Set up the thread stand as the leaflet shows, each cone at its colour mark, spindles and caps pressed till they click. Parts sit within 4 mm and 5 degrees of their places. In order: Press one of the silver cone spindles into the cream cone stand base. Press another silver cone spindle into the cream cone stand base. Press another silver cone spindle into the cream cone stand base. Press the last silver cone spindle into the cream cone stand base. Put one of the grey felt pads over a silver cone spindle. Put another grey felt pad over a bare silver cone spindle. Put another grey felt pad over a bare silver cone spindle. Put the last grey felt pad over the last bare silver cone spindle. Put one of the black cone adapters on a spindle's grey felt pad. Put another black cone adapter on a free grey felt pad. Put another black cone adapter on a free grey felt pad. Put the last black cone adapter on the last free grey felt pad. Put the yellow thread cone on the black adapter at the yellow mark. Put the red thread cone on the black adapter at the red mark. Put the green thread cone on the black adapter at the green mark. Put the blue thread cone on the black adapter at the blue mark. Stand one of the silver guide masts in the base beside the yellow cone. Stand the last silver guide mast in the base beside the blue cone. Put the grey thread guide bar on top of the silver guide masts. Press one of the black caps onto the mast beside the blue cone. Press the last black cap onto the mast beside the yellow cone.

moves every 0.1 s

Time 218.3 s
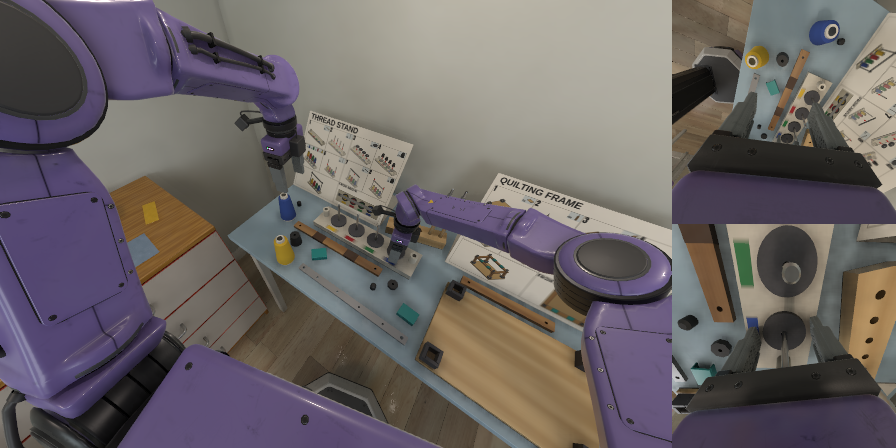C550 R546652350500600500540500592069e584564283 L469591364500600500540500592072e445508288

R504483494 L499509500500493500494
R511472486 L498517500500487500500
R519464476 L497523499500483500500
R525460468 L497527499500481500500
R529460463e535465467 L497527499500480500497
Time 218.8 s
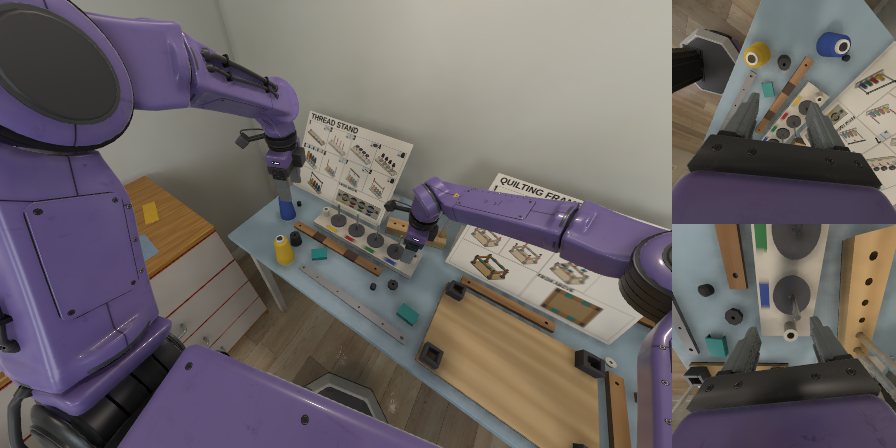C550 R553638341500600501540499592069e594554276 L468601364500600500518500598063e448510290

R530460461 L497528500500479500507
R530460461 L496528500500479500500
R530461462 L496528500501479500500
R529462463 L496528499501479500496
R524469469 L496528499501479500500
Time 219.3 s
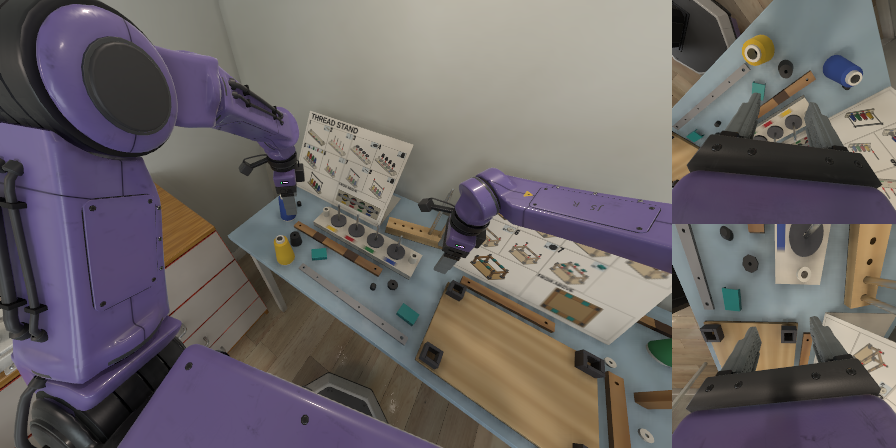C550 R566622325500600501540499592069e609541257 L467612364500600500487500599063e453513294

R517478477 L496528500500480500495
R509488488 L496528500500480500505e513511510
R504495496 L496529501500480500490e513511511
L496529500500479500500e512512511
L496528500500479500500e510512511
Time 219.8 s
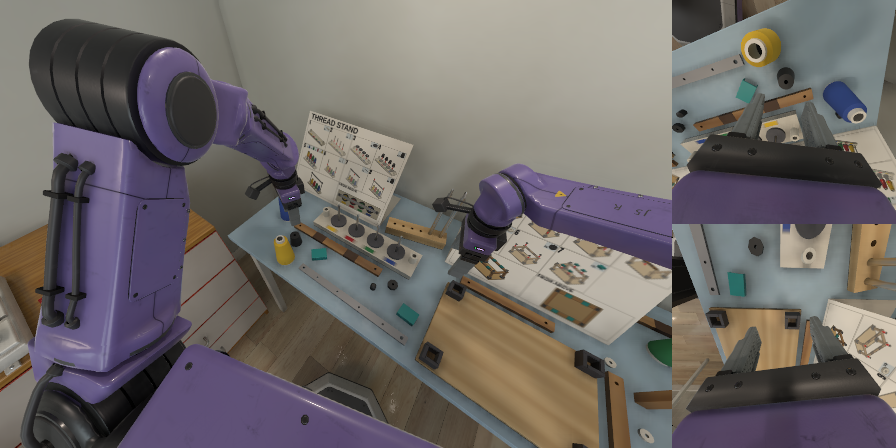C550 R570616319500600500540500592069e612538250 L465627364500600500453500588053e458518299

L496528500500479500500e510513511
L497528500501480500500
L497528500501482500500
L497528499500485500500
L498523500500490499500
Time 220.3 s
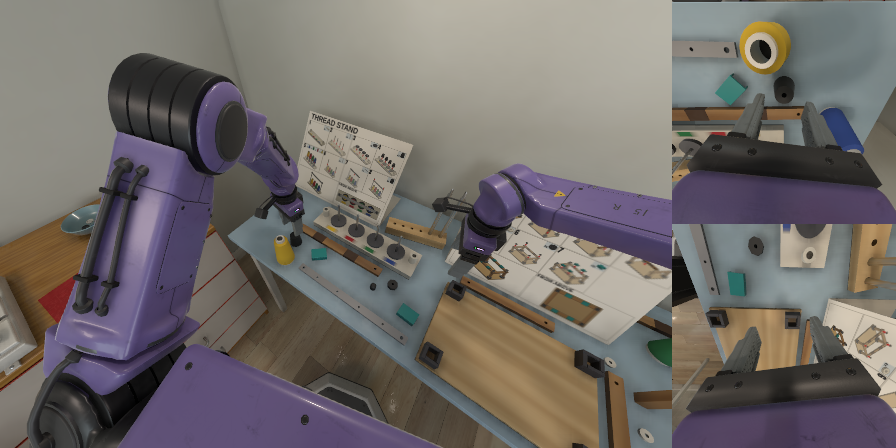C550 R570616320500600500540500592069e612539250 L463639364500600500431500572053e462524305

L499516500
L500508500
hold
hold
hold
L501504500
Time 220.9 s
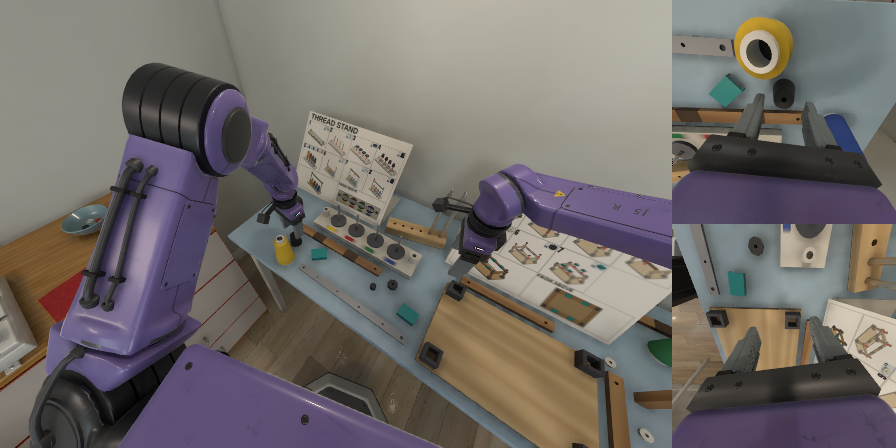C550 R570616320500600500540500592069e612539250 L463643364501600500428500569053e462526307

L501509500
L501517500
L501521501
L501523500
L500521501
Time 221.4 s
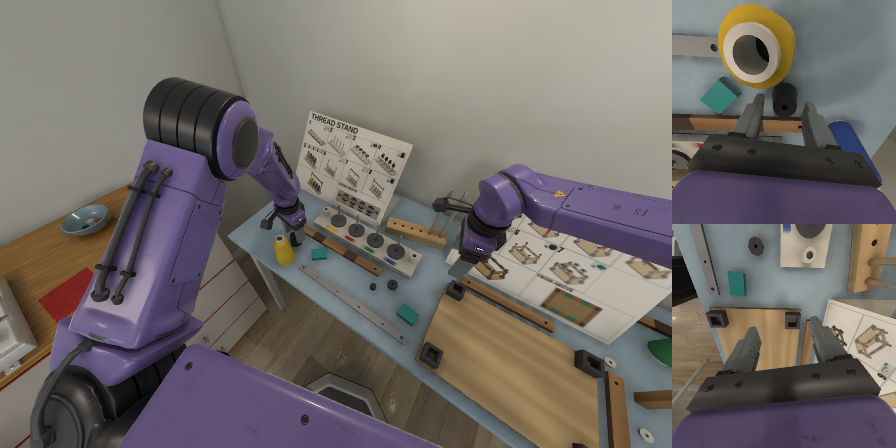C550 R570616320500600500540500592069e612539250 L464651364501600500428501569053e462531310

L500515500
L500510500
hold
hold
hold
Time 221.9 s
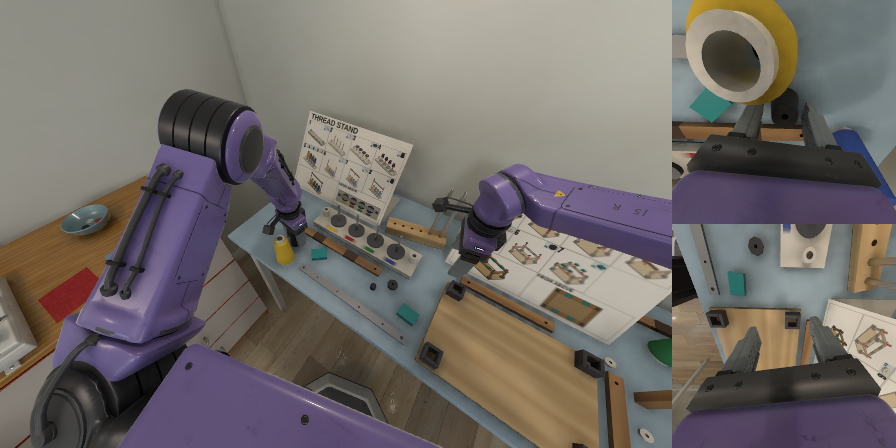C550 R570616320500600500540500592069e612539250 L464655364501600500428500569053e462534312

L500500500500500500460
L500500500500500500460
L500500500500500500462
hold
L500499500
L501493500
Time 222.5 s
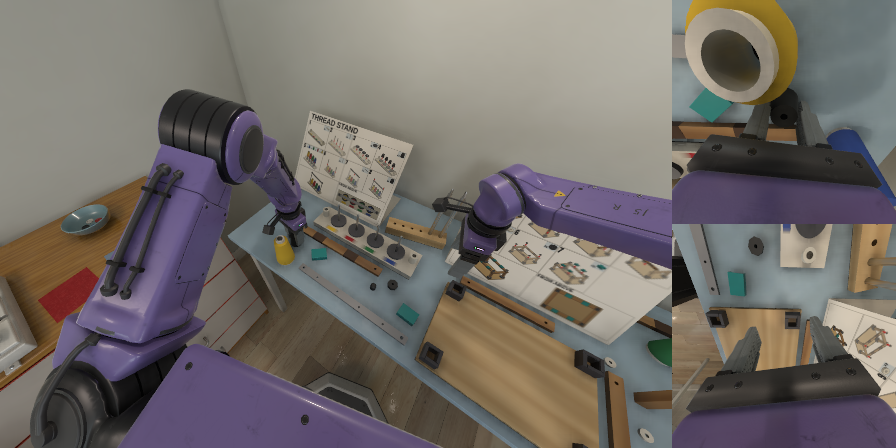C550 R570616320500600500540500592069e612539250 L464655364501600500428500569037e462534312

L504486502
L514476507
L525469513
L536466518
L542466520e521501491
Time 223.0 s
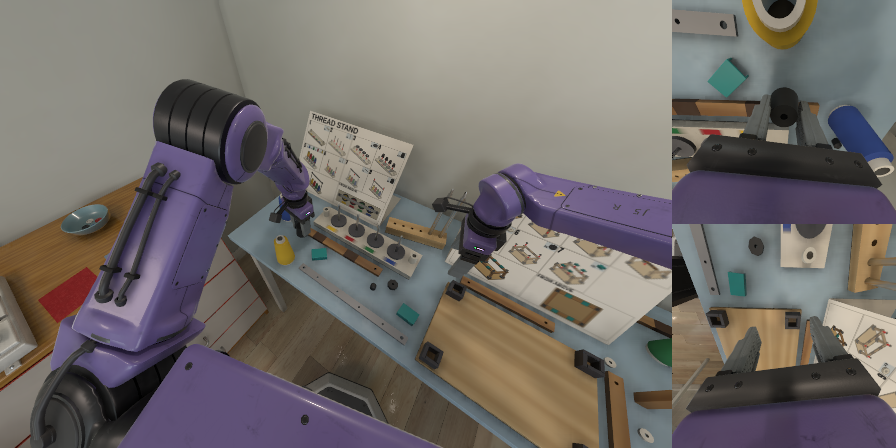C550 R570616320500600500540500592069e612539250 L470646367501600500428500569037e466530309

L544466522
L544466522
L544466522
L542468522
L538474520500500500500
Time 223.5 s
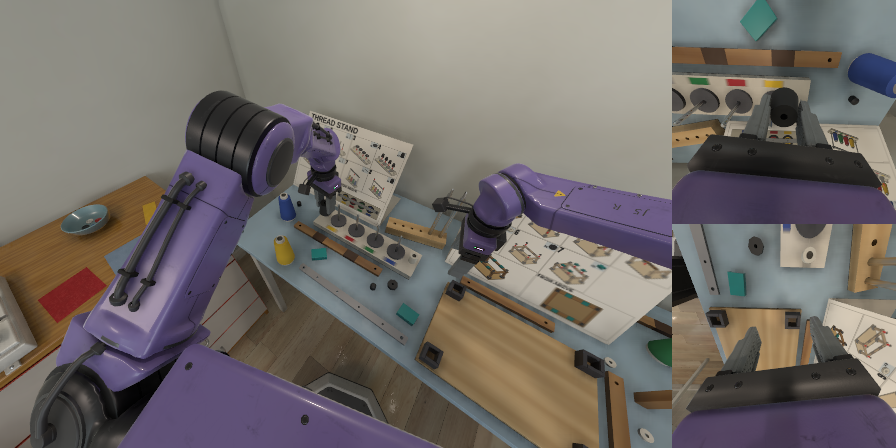C550 R570616320500600500540500592069e612538250 L490630377500600500428500569037e473533307

L532482516
L520493510
L510502505
hold
hold
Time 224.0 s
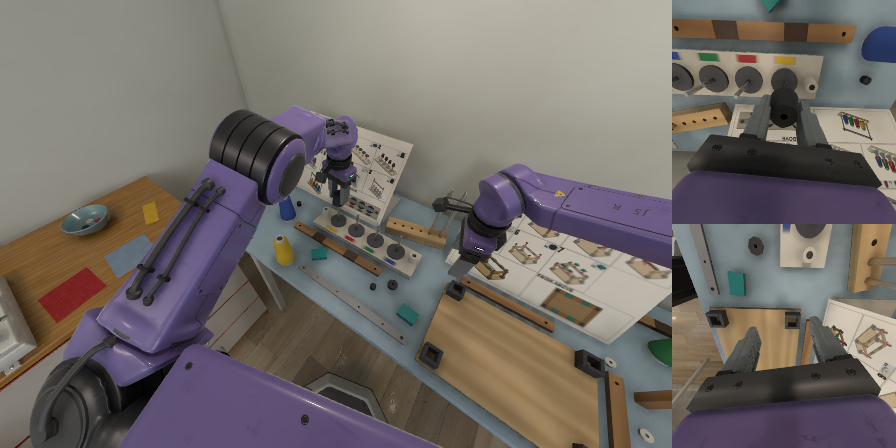C550 R570616320500600500540500592069e612538250 L500625383500600500428500569037e475539309

L500500500
hold
hold
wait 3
L500501500
L501501501
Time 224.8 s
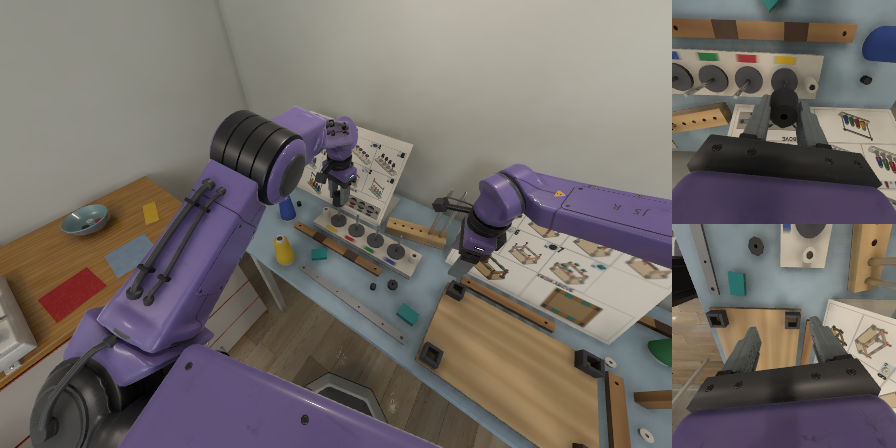C550 R570616320500600500540500592069e612539250 L501625383500600500428500569037e475539309

L501503501
L501504501
L500506500
L500506500
L500507500
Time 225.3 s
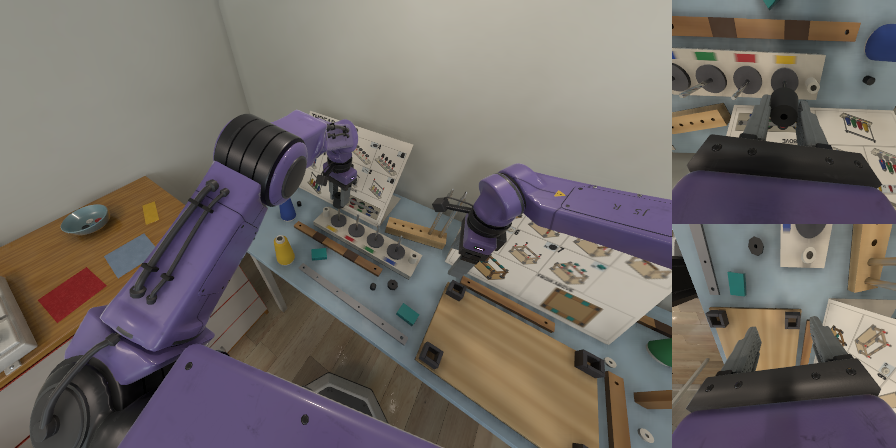C550 R570616320500600500540500592069e612539250 L501628383500600500428500569037e475540310

L500507500
L500506500
L500504500
hold
hold
hold
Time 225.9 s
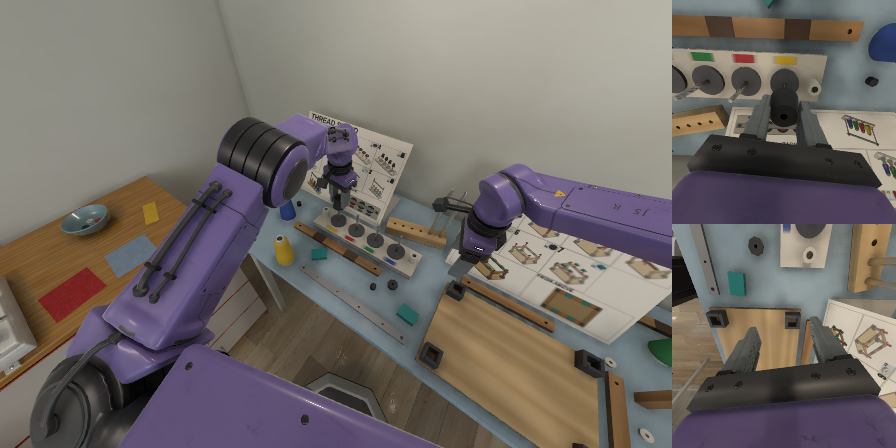C550 R570616320500600500540500592069e612539250 L501630383500600500428500569037e476541311

L500504500
L500510500
L500519500
L500525500
L500529500
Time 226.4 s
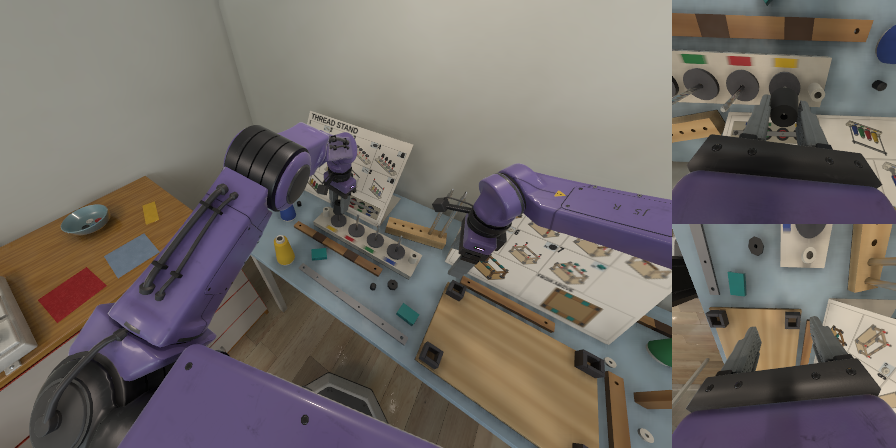C550 R570616320500600500540500592069e612539250 L501637383500600500428500569037e476544312

L500529500
L500525500
L500521499
L500514500
L500508500500500500515
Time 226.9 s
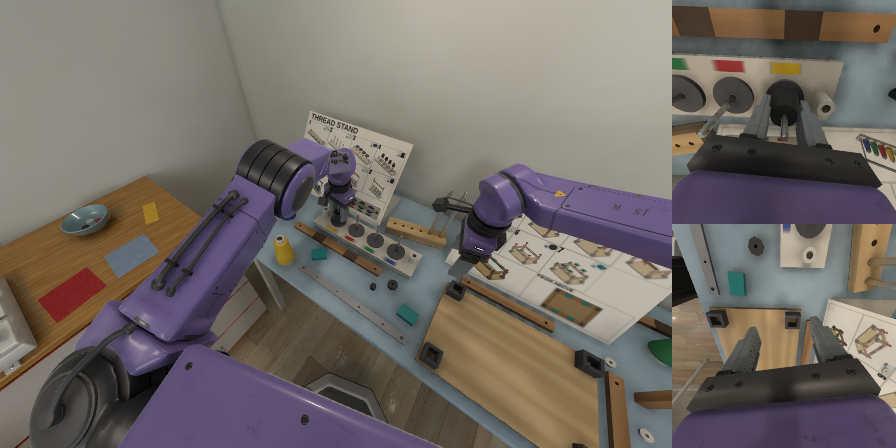C550 R570616320500600500540500592069e612539250 L501647383500600500428500569037e477550314

L500503500500500500513
hold
hold
L500499500
L500491500
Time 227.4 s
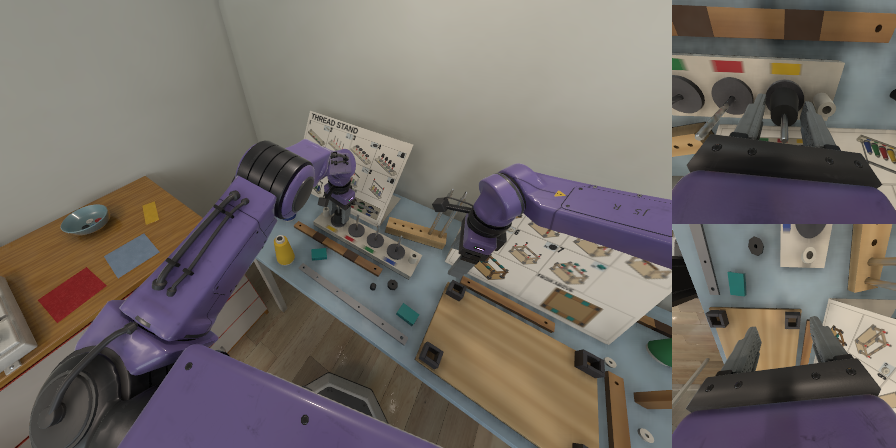C550 R570616320500600500540500592069e612539250 L501647383500600500428500569050e477551314

L500481500500499500500
L500465500501497500500
L501453499502493499504
L506450495503489499500
L513457488503486499500e499468482
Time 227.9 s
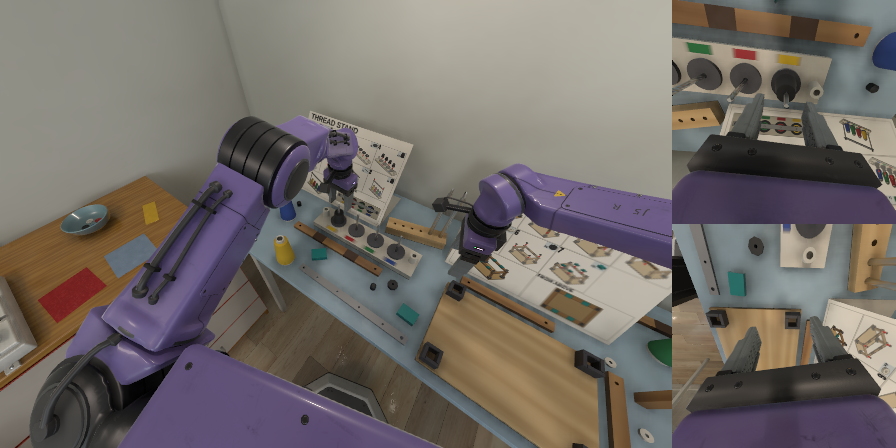C550 R570616320500600500540500592069e612539250 L502632383501600502423499564054e476541310

L526473477503484498500e501472481
L537487469503483498500e503477481
L544496463503484498500e507483481
L545499462503485499503e508487482
L537499468503487499500e507491486
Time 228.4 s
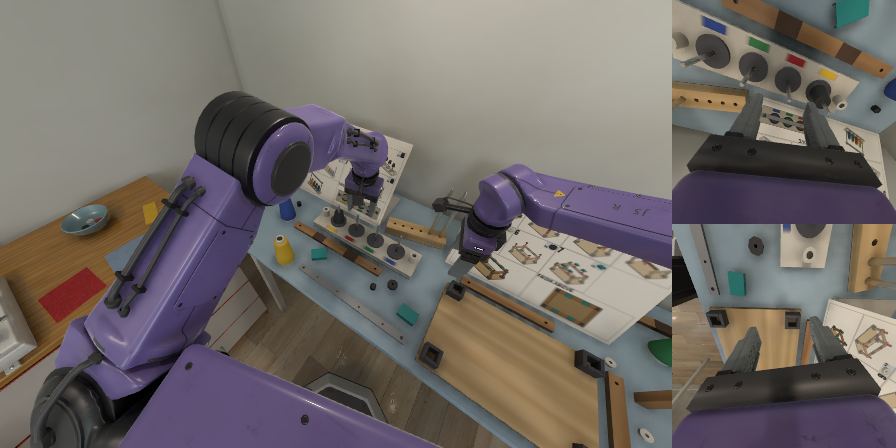C550 R570616320500600500540500592069e612539250 L519625368502600509408498540057e478531301

L527500477502490499496e505495491
L514500488
hold
hold
L500500500
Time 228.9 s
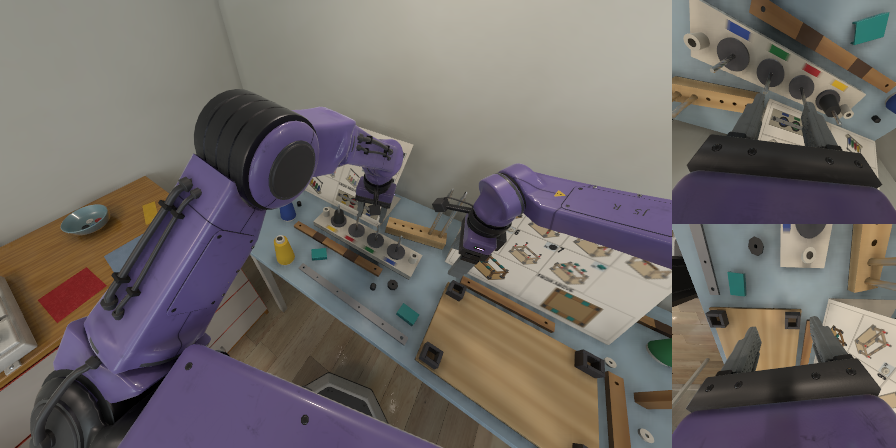C550 R570616320500600500540500592069e612538250 L525625363502599510406499534053e480529298

hold
hold
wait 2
Le494499504
Le490499508
Le488499509
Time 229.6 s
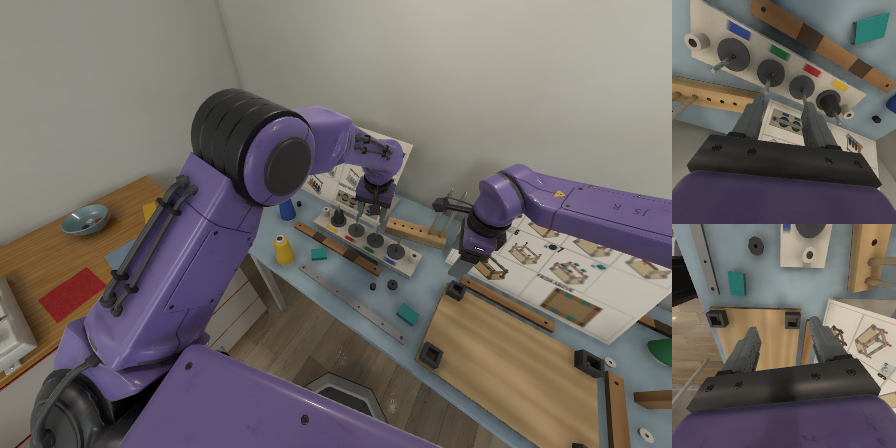C550 R570616320500600500540500592069e612539250 L525625363502599510406499534053e478529300

hold
hold
hold
hold
B500500496
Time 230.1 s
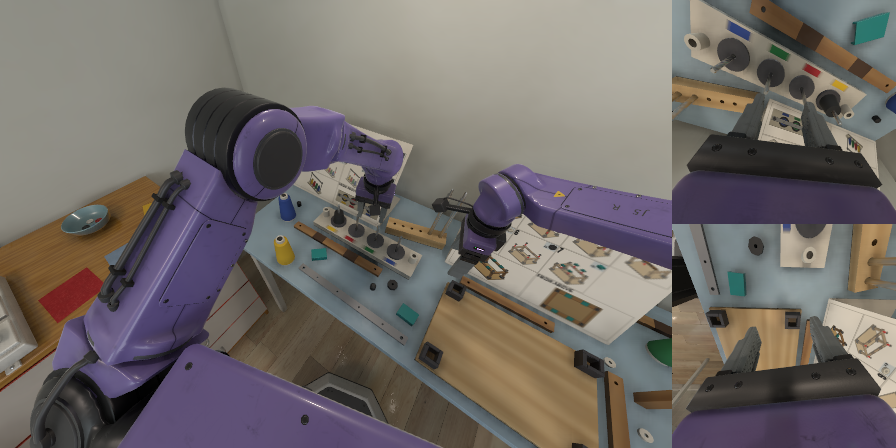C550 R570617320500600500540500592069e612539251 L525625363502599510406499534053e476529301

B500500490
B500500481
B500500473
R501500499 L502499499 B500500465
R501500499 B500500458
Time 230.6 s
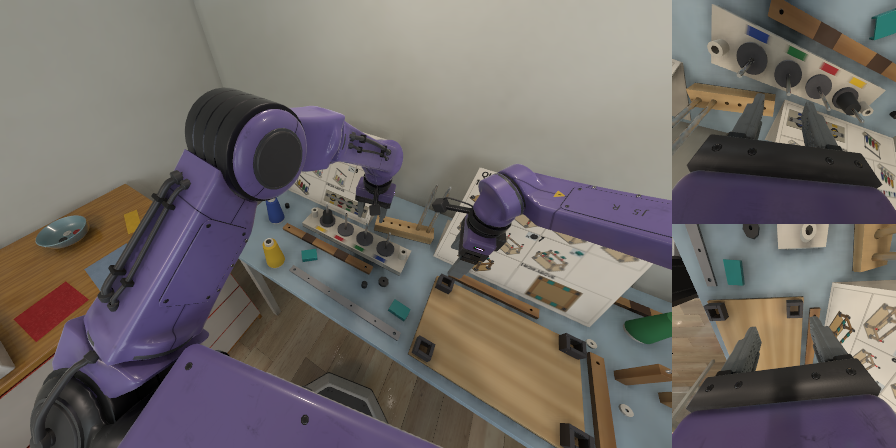C550 R570617319500600500540500592069e612539250 L525625363502599510406499534053e477529301

R501500499 B500500452
L501500499 B500500446
B500500440
R501499499 B500500434
B500500429
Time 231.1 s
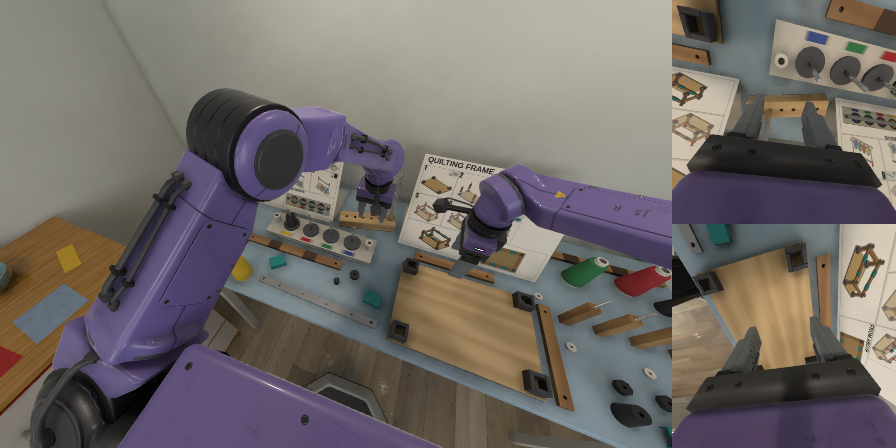C550 R571617319500600500540500592069e613539247 L525625363502599510406499534053e479529302

B500500425
B500500422
L500500500 B500500419
B500500417
B500500415
